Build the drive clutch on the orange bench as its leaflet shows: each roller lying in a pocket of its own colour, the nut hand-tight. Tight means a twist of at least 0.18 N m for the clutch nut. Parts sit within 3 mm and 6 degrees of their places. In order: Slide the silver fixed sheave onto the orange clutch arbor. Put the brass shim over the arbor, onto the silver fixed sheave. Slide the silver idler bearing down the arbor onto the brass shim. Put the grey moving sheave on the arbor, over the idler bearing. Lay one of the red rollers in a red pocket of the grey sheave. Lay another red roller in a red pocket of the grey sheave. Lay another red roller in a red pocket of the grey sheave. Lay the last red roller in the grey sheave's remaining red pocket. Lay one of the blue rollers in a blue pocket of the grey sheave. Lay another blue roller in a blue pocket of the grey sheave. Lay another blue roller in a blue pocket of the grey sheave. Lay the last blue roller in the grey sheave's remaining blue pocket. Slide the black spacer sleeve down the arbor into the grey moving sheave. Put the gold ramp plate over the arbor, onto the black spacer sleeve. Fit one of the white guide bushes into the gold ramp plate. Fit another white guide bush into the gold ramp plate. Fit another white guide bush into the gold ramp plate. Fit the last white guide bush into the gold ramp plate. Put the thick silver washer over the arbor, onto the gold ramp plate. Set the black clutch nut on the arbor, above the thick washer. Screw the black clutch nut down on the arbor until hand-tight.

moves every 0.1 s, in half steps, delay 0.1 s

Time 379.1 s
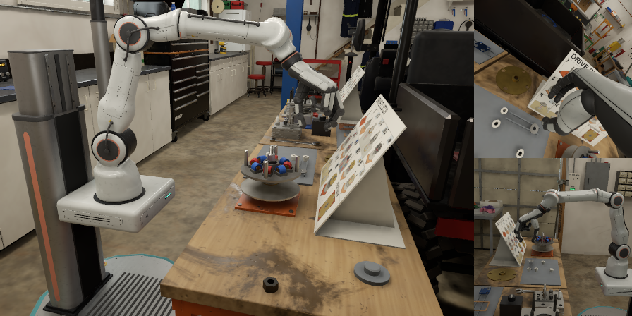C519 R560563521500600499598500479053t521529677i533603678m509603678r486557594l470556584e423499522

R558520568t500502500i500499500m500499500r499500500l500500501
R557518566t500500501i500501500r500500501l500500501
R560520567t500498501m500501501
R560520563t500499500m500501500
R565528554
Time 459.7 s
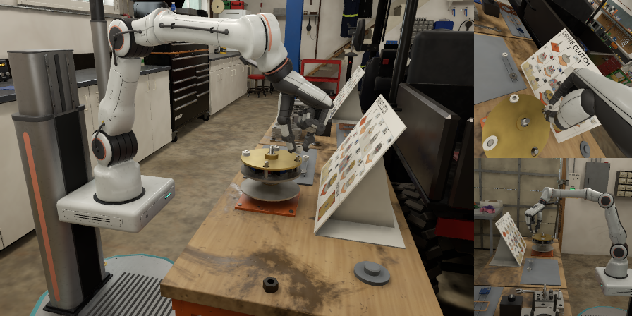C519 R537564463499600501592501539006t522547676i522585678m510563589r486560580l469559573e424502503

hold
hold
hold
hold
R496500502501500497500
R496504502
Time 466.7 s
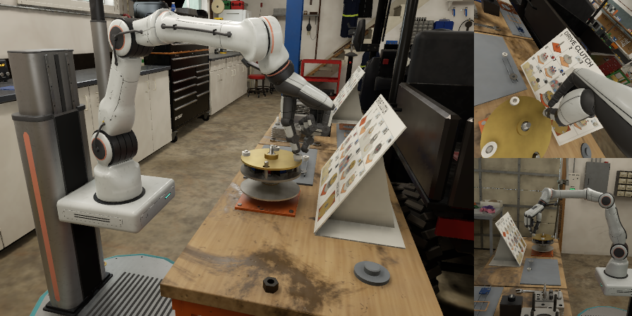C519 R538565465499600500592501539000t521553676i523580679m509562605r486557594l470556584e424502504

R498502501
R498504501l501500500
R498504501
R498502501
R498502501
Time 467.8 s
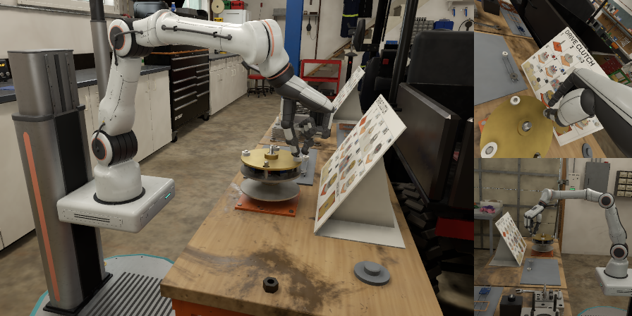C519 R538565465499600500592501539000t521552677i523581678m509562605r486557594l470556585e424502504

R509476558500514500500t500493500
R512490578499518498500
R515498585499522498500
R514502588499524498500
R514504588499522498500
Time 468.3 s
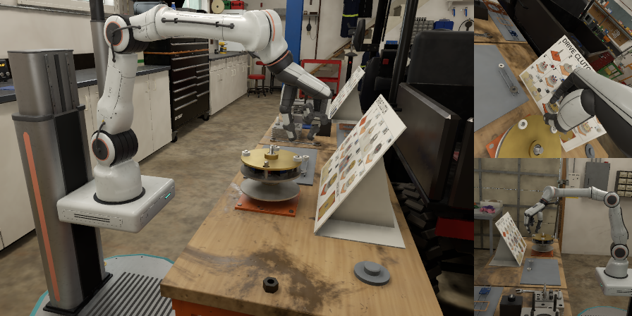C519 R541560478499600500596501528016t521540676i521591678m509562606r486557594l470556585e418499512

R514504588498522496500
R515504585498522496500
R515510585501520497500
R516520583501516497500
R517530580501514497500
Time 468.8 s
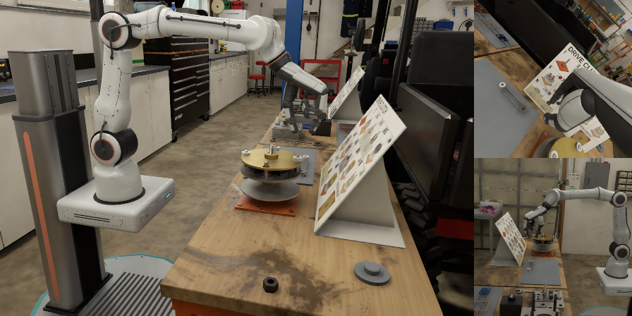C519 R546562504500600499600500505015t521540677i521592678m509562606r486557594l470556585e412497519

R519536579501514497500
R520540577499514498500
R519538575499512498500
R518540577501512497500
R518538577501512497500
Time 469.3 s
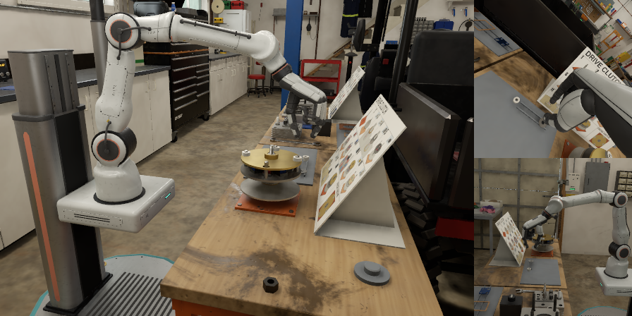C519 R552572526501600499600499491015t521540677i521592678m509562606r486557594l470556585e416498522

R517538576502514499500
R517540569502512499500
R511548548501508497500
R506554523501504497500
R502546508
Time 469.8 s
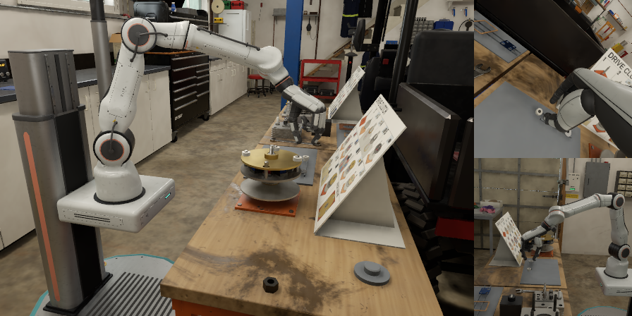C519 R557584545502600499598498480015t521540677i521592678m509562606r486557594l470556585e424500527

R498532501
R497514497
hold
R497498499500500500500
hold
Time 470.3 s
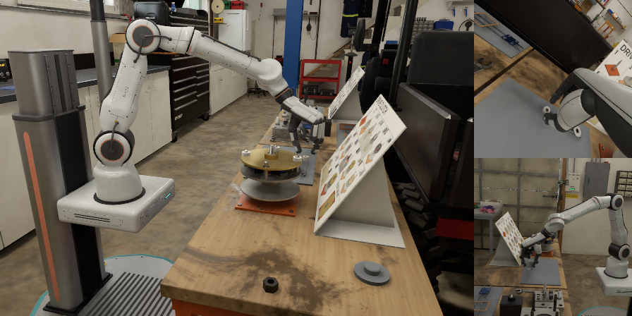C519 R558592546502600499598498480015t521540677i521592678m509562606r486557594l470556585e426501528

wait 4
R498496496
hold
R497496497
hold
hold
R499500498
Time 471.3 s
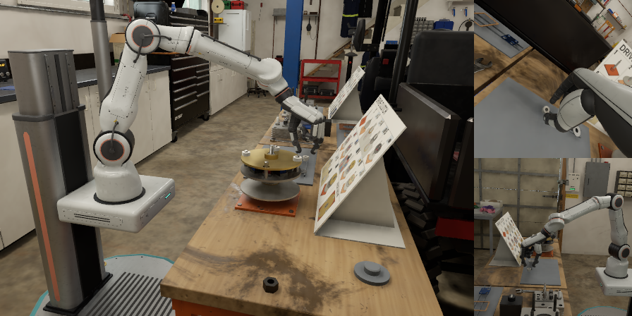C519 R558592546502600499598498480015t521540677i521592678m509562606r486557594l470556585e426501528

R500504500
R500508500
R497512499
R497514499
R497514499
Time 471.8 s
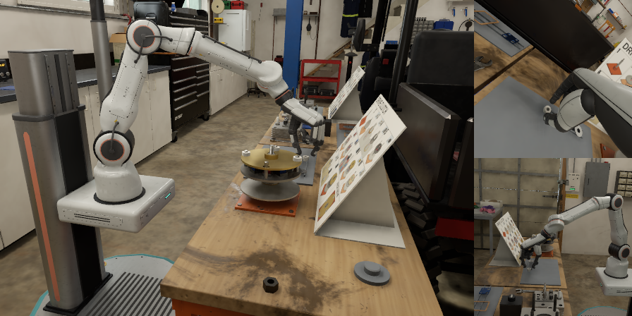C519 R558594546502600499598498480015t521540677i521592678m509562606r486557594l470556585e427501528

R497510499
R497508499
R497506499
R497504499
R499500498
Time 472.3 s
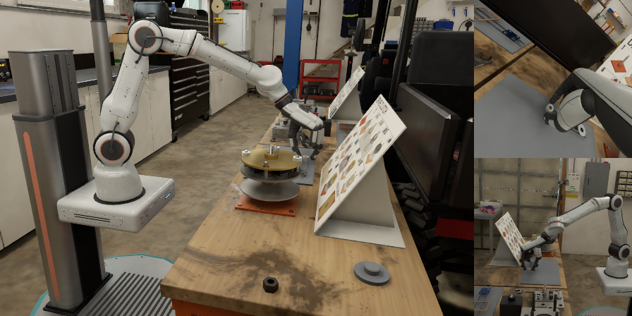C519 R558598546502600499598498480015t521540677i521592678m509562606r486557594l470556585e427501528

hold
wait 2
Rt500506500i501494500
hold
Ri501493500
Rt500504500i500494500
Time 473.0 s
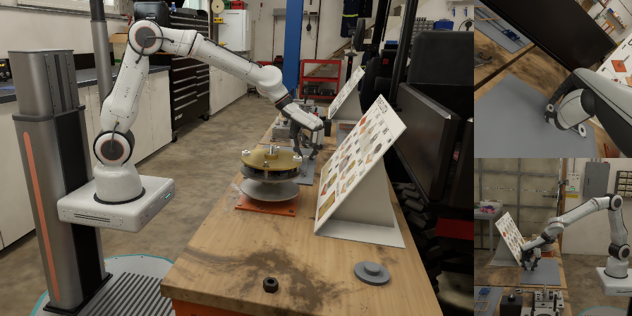C519 R558598546502600499598498480008t521545677i522587679m509562606r486557594l470556585e428501528

R497498499t500502500i500497499
Rt501506498i501494497m500500497r500500498l500500498
Rt501510497i501491496m500499495r500500496l500500496
Rr500500496l501500496
Ri501491498m500500495r500500496l501501496
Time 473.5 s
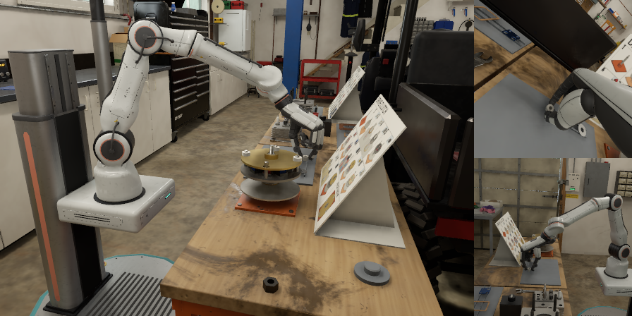C519 R558598546502600499598498480006t521546676i522584678m509562602r486557591l470556582e428501528

Rm500500495r500500496l501501496
Rr500500496
Rm500500496r500501496l500501497
Rm500500496r500501496l500501497
hold
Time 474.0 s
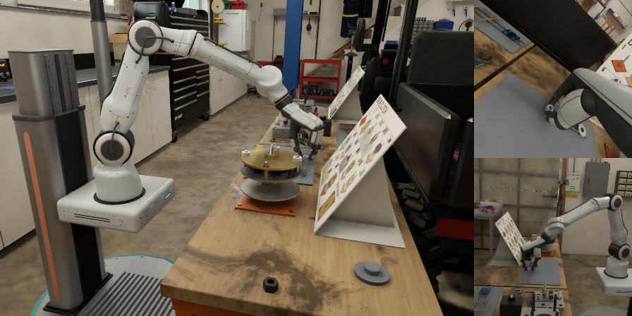C519 R558598546502600499598498480006t521546676i522584678m509562596r486557586l470557577e428501528

Rm500500496r500501496l500501497
R497488499
R497468499m500501497r499502498l500501498
R493450490
R486438475m500502498r499502499
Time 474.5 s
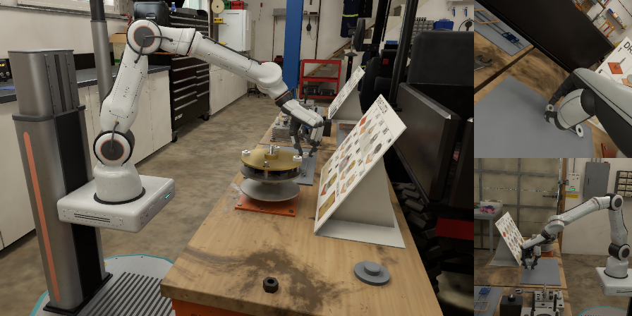C519 R558594546502600499598498480006t521546676i522584678m509563591r486559581l469559573e427501528

R477438455
R467448438
R461456425
R462456423501500502500
R463454425
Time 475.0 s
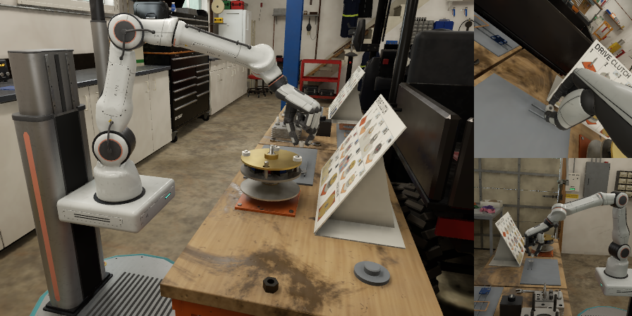C519 R550579531503600500598497480007t521546676i522584678m510565589r486560580l469559573e416498524

R463454425
R464456426501502502500
R463456425
R462458427499500503500
R462458427499500503500
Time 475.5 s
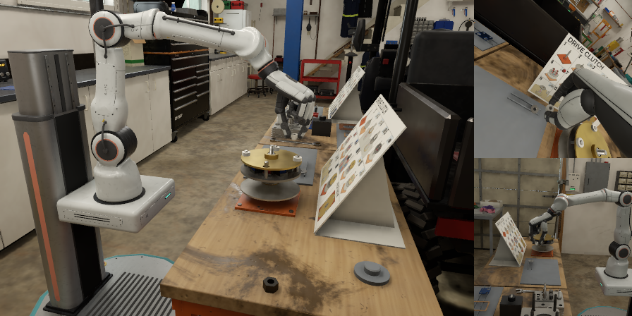C519 R540567511502600501598498479007t521546676i522584678m510565589r486560580l469559573e404496521

R463458425
R463458425
R465468424499500503500
R466480417
R469494413501500502500
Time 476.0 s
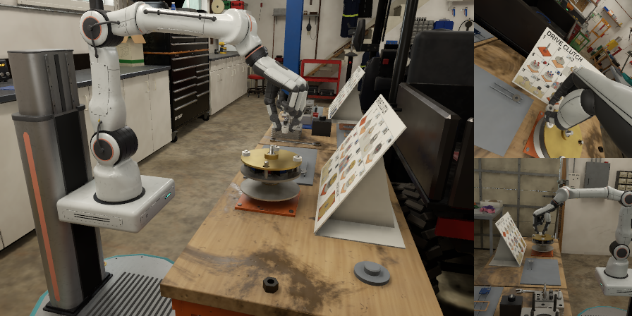C519 R532558493501600501598499479007t521546676i522584678m510565589r486560580l469559573e398496522

R469498413
R466498412
R466496412
R467496414
R467496414
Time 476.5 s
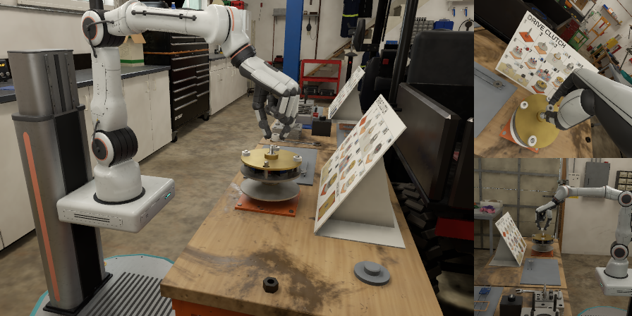C519 R523557469501600502598499480007t521546676i522584678m510565589r486560580l469559573e399496521

R472506425
R480522448
R487534471
R495534489
R499524498
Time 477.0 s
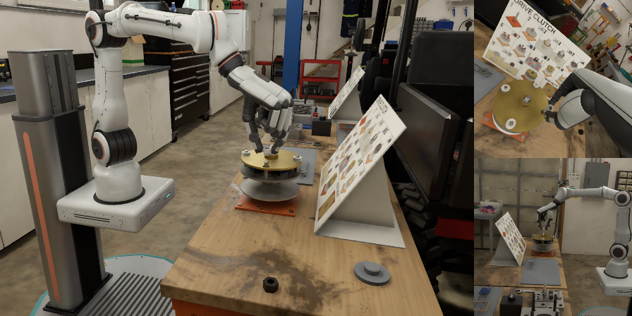C519 R516562452501600502598500480007t521546676i522584678m510565589r486560580l469559573e403496518

R499512503
hold
hold
Rt502510497r500501499
hold
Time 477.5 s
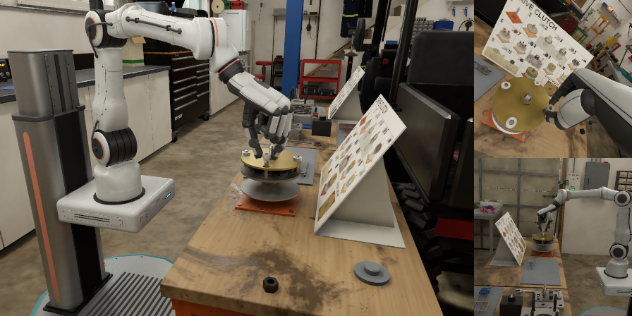C519 R516564452501600501598500479007t521546676i522584678m510565589r486560580l469559573e403496518

hold
hold
hold
R499498503
hold
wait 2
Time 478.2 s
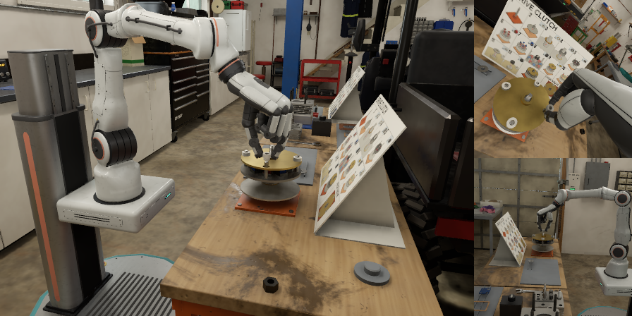C519 R516564452501600501598500479007t521546676i522584678m510565589r486561580l469559572e402496518

R498500501
R498504501
R498504501
R498504501499500498500
R498504501
R498504501
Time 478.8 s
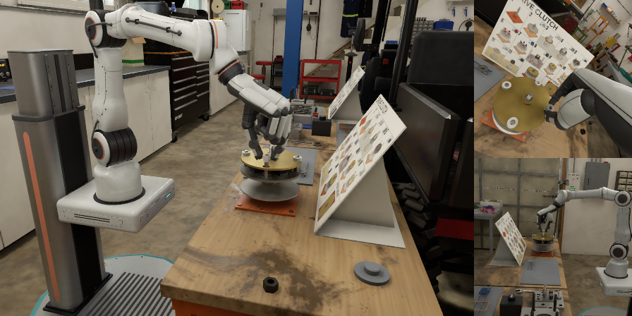C519 R516565452501600501598499479007t521546676i522584678m510565589r486561580l469559572e402496518

R498504501
R500504500
R500504500
hold
R498502501
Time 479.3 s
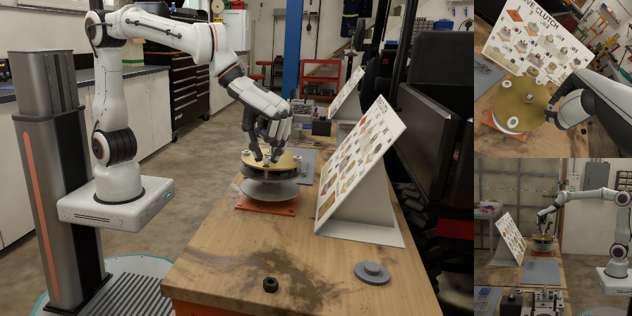C519 R516567452501600501598499479007t521546676i522584678m510565589r486561580l469559572e402496518

R498504501
R500504500
R500504500
R498504501
hold
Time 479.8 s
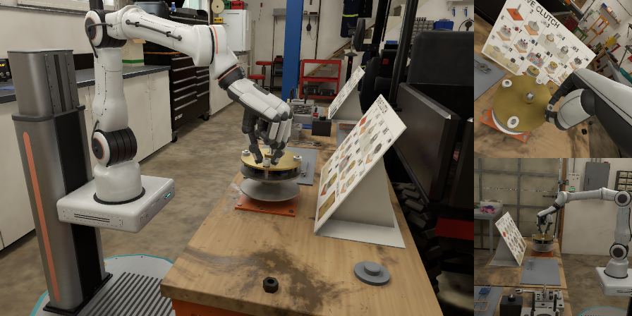C519 R517568452501600501598499479007t521546676i522584678m510565589r486561580l469559572e402496518

hold
hold
Rt501505499i501496499
Rt500499500i500499500
Ri500501500
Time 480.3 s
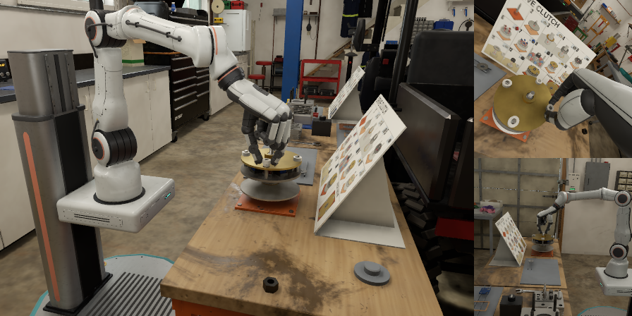C519 R516568452501600501598499479007t521546676i522585678m510565589r486561580l469559572e402496518

Rt500498500i499501500
Rt500498500i499502500
Rt500498500i499503500
Rt500497500i499504500
Rt500499500i499505499m500501504r500498505l501498505
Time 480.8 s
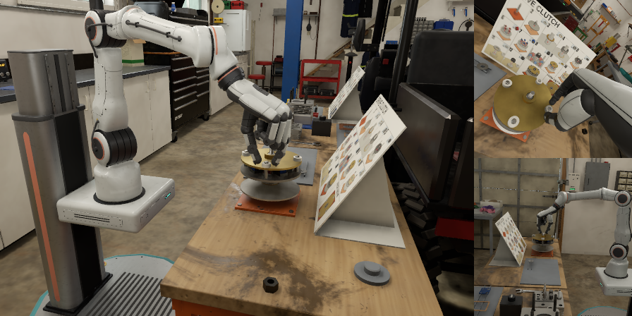C519 R516568452501600501598499479012t521543676i522587679m510565589r486561580l469559572e402496518

Rm500498509l500498505
Ri500502500m500495509r500496506l501496505
Rm499498509r500498507l501499506
Ri500499500m499502505r500499506l501499505
Rm499502505r500501505l500501504
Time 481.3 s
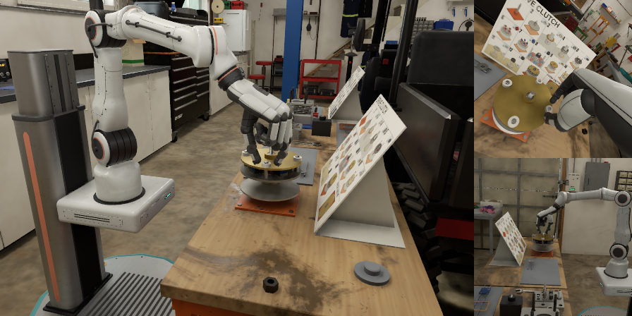C519 R516568452501600501598499479014t521542676i522592678m509561600r486557589l470555580e402496518

Rr500500503l500500503
Rr500500503
R500490500m500499502
R500478500
R498468501
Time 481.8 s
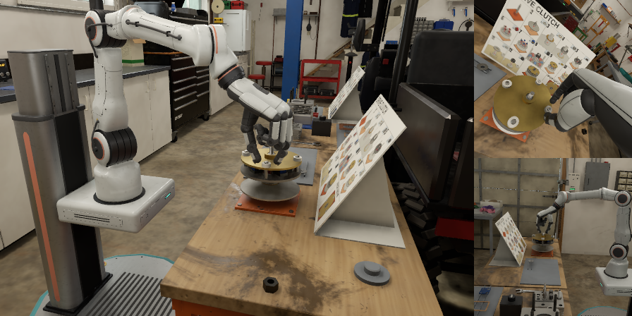C519 R516567452501600501598499479014t521542676i522592678m509562605r486557594l470556584e402496518

R498466501
R497474499
R500488500
R500496500
hold
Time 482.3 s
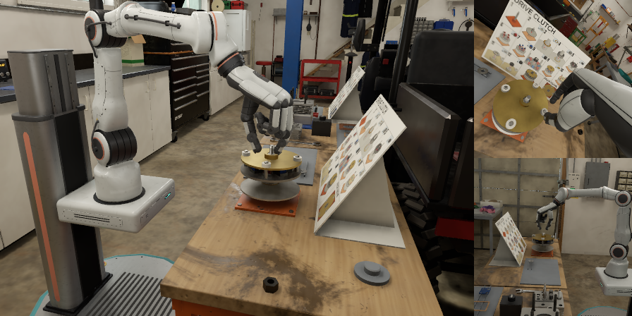C519 R516561452501600501598499479014t521542676i522592678m509561605r486557594l470556584e402496518

hold
Rt500498501i499503501
Rt500486503i499516503
Rt500468503i498536502
Rt501453499i499543499
Rt501461497i501538495
Rt501473496i502522496
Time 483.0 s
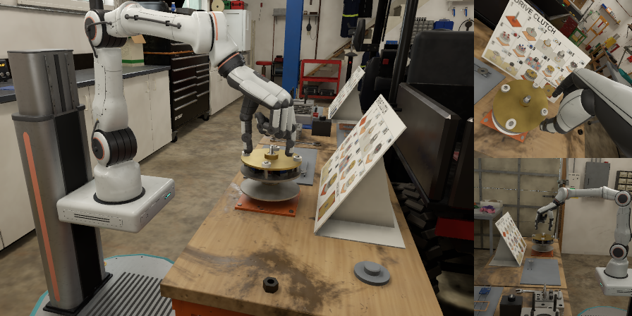C519 R516561452501600501598499479049t521519680i520618681m509562605r486557594l470556584e402496518

hold
hold
hold
R510492513498494501500t500510501i500495501
R525486530498488501500t500516501i500490501
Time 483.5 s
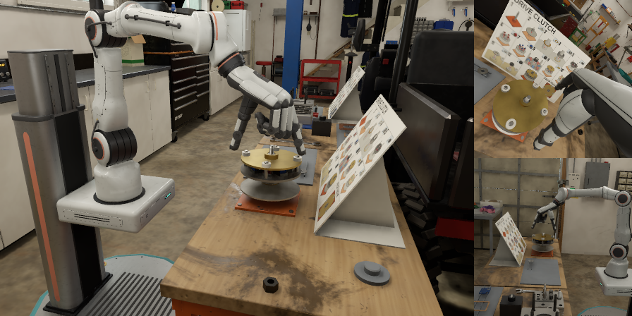C519 R516561452501600501598499479099t522484675i522647677m509562605r486557594l470556584e402496518

R541480550500482500500t500515501i500488501
R546478562500476500500t500512500i500491499
R544488572500470500500t499513500i499491499
R539500579502468499500t499513500i499489500
R536506583502468499500t500513500i500487500
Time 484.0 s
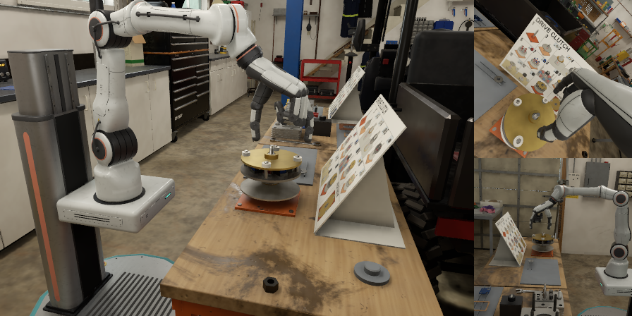C519 R527557466500600500600500499069t522506677i522630678m509562605r486557594l470556584e406496516

R535508581501468497500t500510499i500488500
R533510582502468499500t500509495i500489496
R534510583502468499500t500509488i500488487
R535512585502468499500t501509484i502487480
R533516582502470499500t500504491i502489484
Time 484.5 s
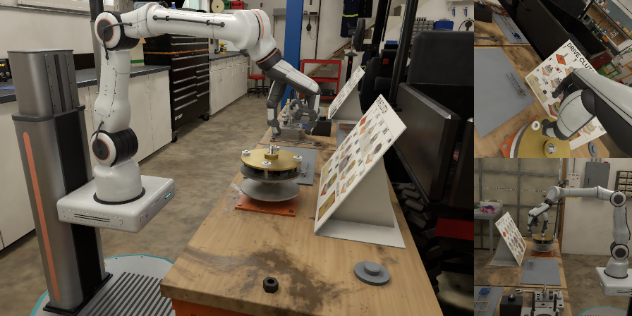C519 R537560488500600499596500529040t521524671i521609673m509562605r486557594l470556584e412497515

R531532572504470498500t501505489i501497491
R530548561504470498500t502506493i500502500
R528564551502470499500t501505496i500499499
R524572546502470499500t501503499
R518576540504474498500
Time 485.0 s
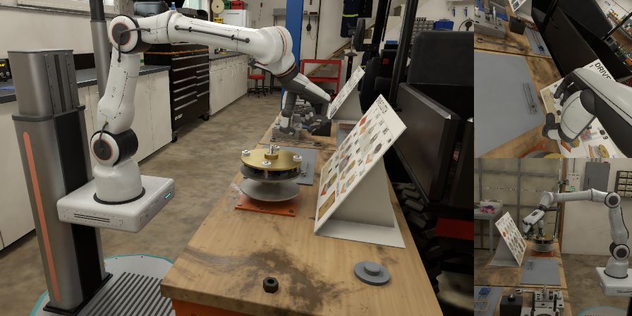C519 R546570506500600499583501555026t523534655i523601658m509562605r486557594l470556584e422500514

R514580531502478499500i500499500
R508576518501488497500
R502570508501496497500
R498552501
R497536499
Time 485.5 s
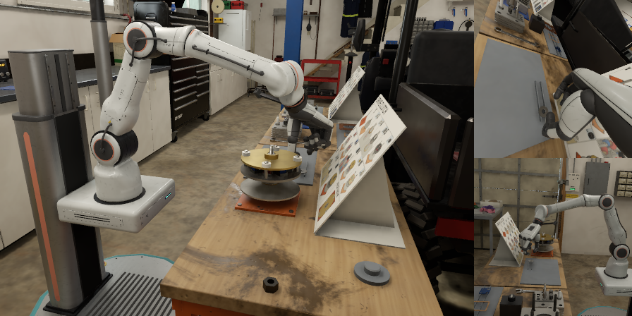C519 R549591514500600500573500568024t524535655i524598656m509562605r486557594l470556584e432503513

R497518497
hold
hold
hold
hold
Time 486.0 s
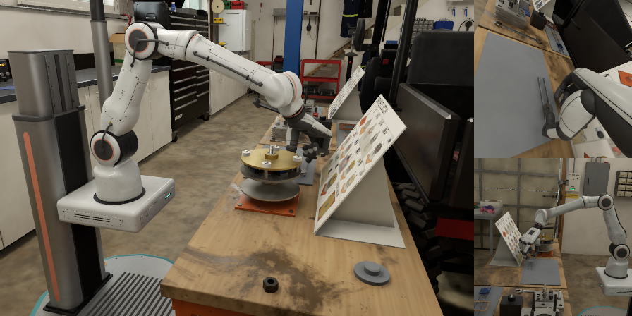C519 R549596513500600500573500568024t524535655i524598656m509562605r486557594l470556584e432503513

R500500500500498500500
R499504498502496499500
R497506499502494499500
R497506499500492500500
R497506499500492500500
R497508499500494500500
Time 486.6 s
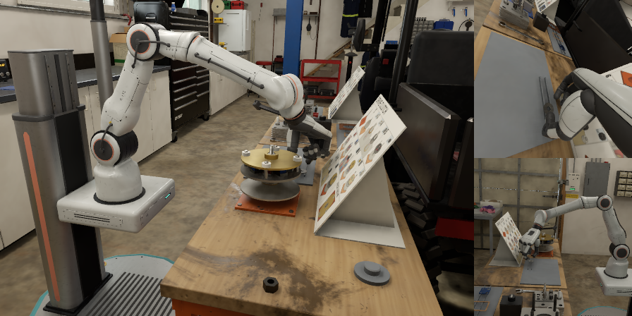C519 R550598513501600500570499571024t524535655i524598656m509562605r486557594l470556584e434504512

R499506498502496499500
R499506498502496499500
R499506498
R498506501500498500500
R498506501
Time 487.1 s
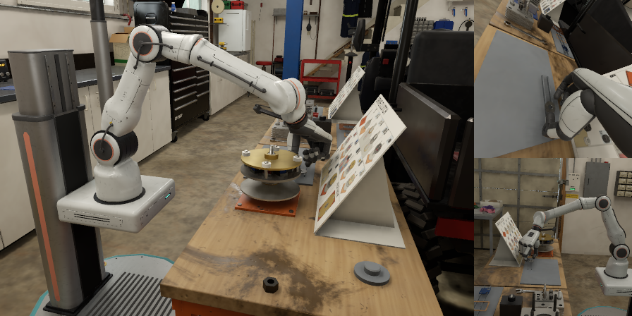C519 R550600513501600501567499574024t524535655i524598656m509562605r486557594l470556584e436505511

R497508499
R497508499
R497506499
R498504501
R497498499t500499500
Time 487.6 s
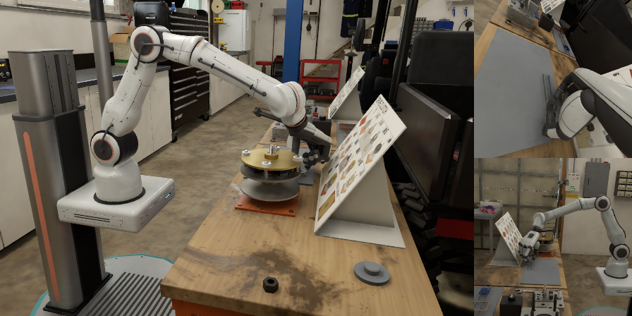C519 R550602513501600501566499575023t524535655i524598656m509562605r486557594l470556584e437506511

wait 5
R500498500t500505500i500496500
Rt500506500i500495500
R498500501
Ri500495500
R497500499i501495500
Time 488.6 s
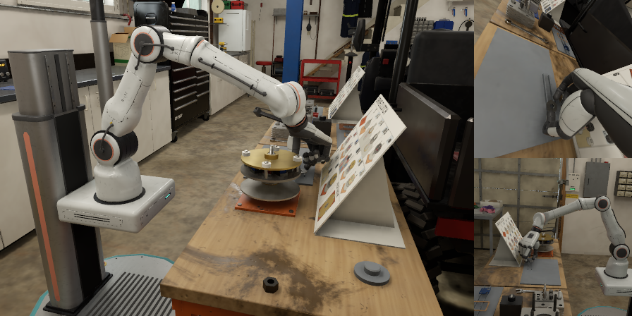C519 R550602513501600501566499575017t524540655i524594656m509561605r486557594l470556584e437506511

Rt501501500i501495500
Rt501502500i501495500
R498500501t500503500i500495500
Rt500499500i500499500
Rt500502499i500497498m500500498r500500498l500500499
Rt501503499m500500495r500500496l501500496
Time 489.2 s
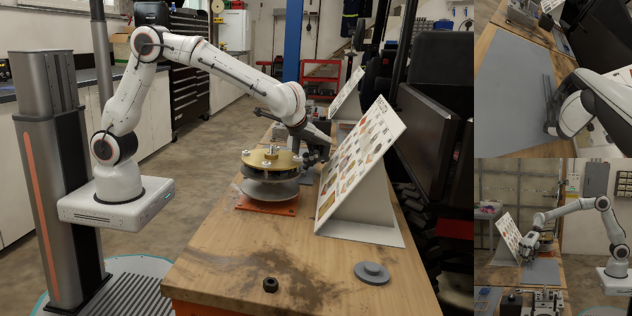C519 R550602513501600501566499575013t524541655i525589657m509561605r486557594l470556584e437506511

Rt501505499i501496499r500500496
Ri501495499m500500495r500500496l501501496
Ri501495498m500500496r500500496l501501496
R497500499m500500496r500500496
Rm500500496r500501496l500501497
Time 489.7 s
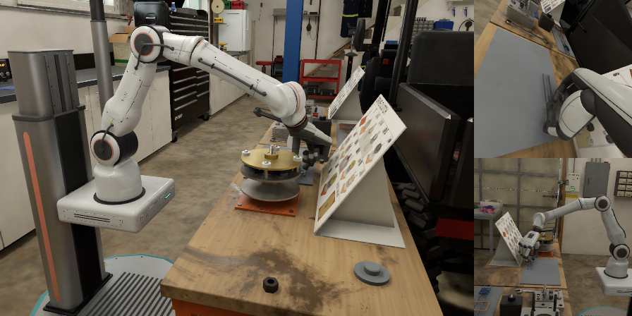C519 R550602513501600501566499575013t524541655i525588657m509561598r486557587l471557578e437506511

Rm500500496r500501496l500501497
Rm500500496r500501496l500501497
Rm500501496r500501496l500501497
hold
Rm500502498r499502498l499501498
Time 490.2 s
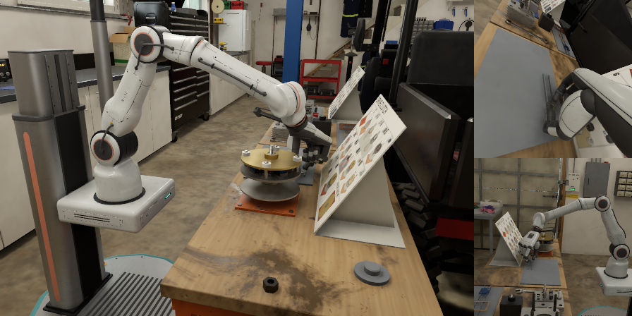C519 R550602513501600501566499575013t524541655i525588657m509562592r486558582l470558574e437506511

R497496499
R498494501
R500490500t500506498m500501499r500502499
R500486500
R497482499
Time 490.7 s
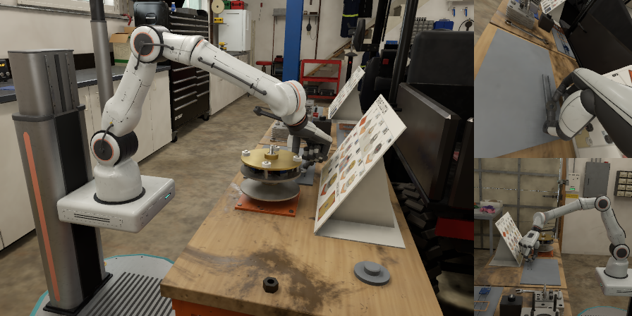C519 R550601513501600501566499575014t524541655i525588657m509564589r486561580l468559572e437506511

R497482499
R497482499
R498484501
R498486501
R500488500
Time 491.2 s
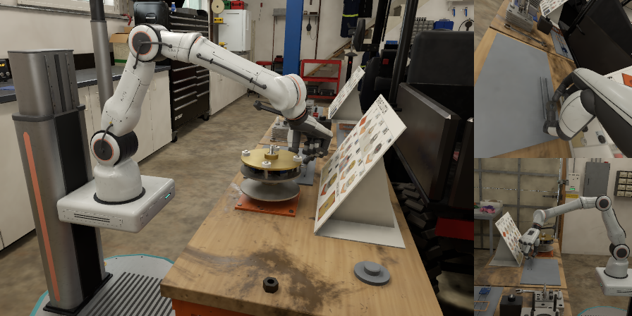C519 R550597513501600501566499575014t524541655i525588657m509564589r486561579l468559572e435505511

R499492498
hold
hold
hold
R498482501
R497462499
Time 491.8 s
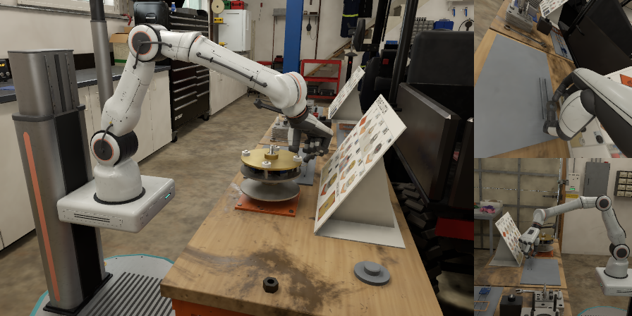C519 R550596513501600501566499575014t524541655i525588657m509564589r486561579l468559572e435505511

R495444498
R492436493501502502500
R482434480501506502500
R470440468501510502500
R465444463501510502500
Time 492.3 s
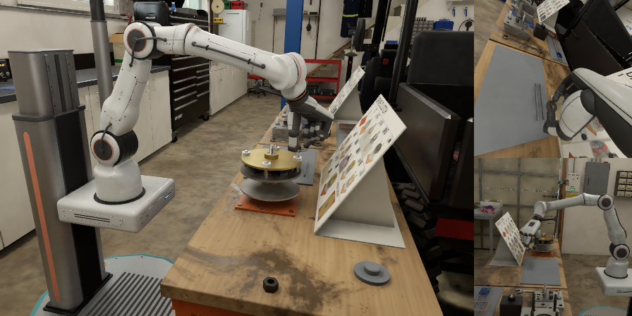C519 R548582511500600501568499573014t524541655i525588657m509564589r486561579l468559572e431503512

R468444464500510504500
R467444462500512504500
R467446462502512504500
R465454457502510504500
R466468450500508504500
